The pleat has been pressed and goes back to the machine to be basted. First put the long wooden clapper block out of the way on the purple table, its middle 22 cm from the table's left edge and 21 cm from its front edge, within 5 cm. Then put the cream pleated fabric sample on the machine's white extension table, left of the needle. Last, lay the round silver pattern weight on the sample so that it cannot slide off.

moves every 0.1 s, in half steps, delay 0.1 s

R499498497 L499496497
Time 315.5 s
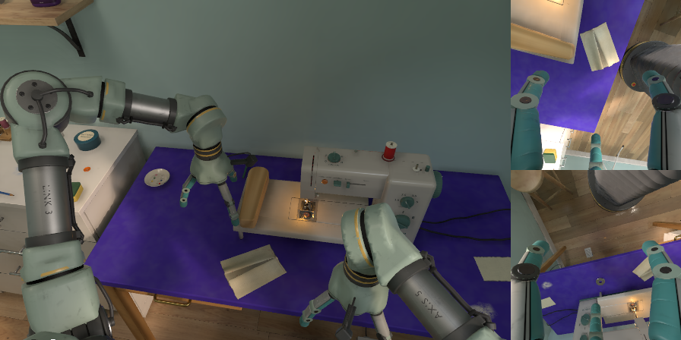C543 R534661326500600500444500583142t500418647i571541647m429541647e559611261 L468661400500600500556500417142t500582647i571459647m429459647e408575374

hold
L495494502501498498500
L486492511501494498500
L475490522503490497500
L463486534504486495500e464516506
L452484544505480494500e448524507
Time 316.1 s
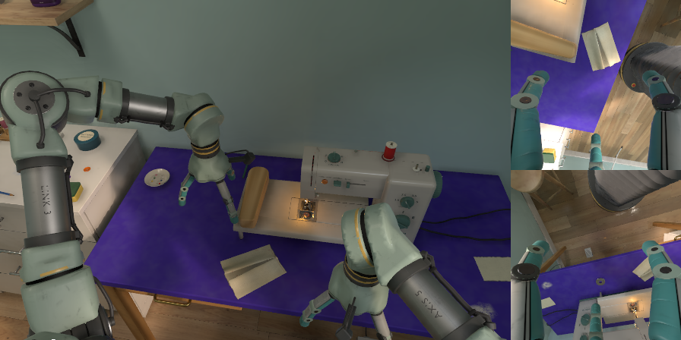C543 R534661326500600500444500583142t500418647i571541647m429541647e559611261 L466660402501600500559500419142t500582647i571459647m429459647e404576374

L439484552506476492500e435532508
L428488558505472489500e429538507
L419494562505468489500e422546507
L412502564502466490500e419558510
